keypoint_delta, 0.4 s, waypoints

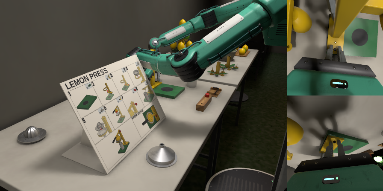R 75 458 1342, 5 86 -51, 100 0 9, 16. L 20 459 1245, 28 86 42, 83 0 -55, 16. Base. Camera 500, 0 39 92, 100 0 0

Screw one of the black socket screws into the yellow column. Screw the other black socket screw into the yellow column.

R463501481592500521551500541 L535501487436498544424498503 B500500500
